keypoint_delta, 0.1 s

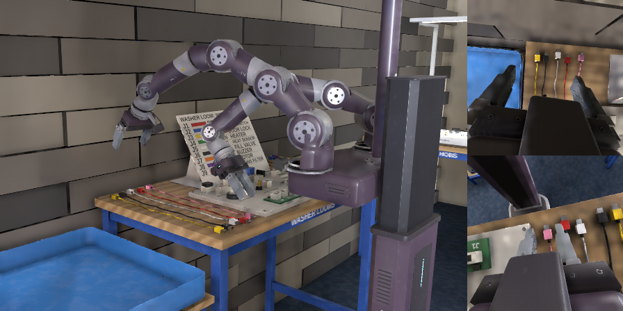R 45 419 1468, 49 75 -45, -68 0 -74, 34. L -338 290 1609, -37 84 39, 72 0 69, 94. Base. Camera 479, 0 20 98, 100 -1 0

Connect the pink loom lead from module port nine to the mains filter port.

R501522502500496493506496500 L500500500 B500500500
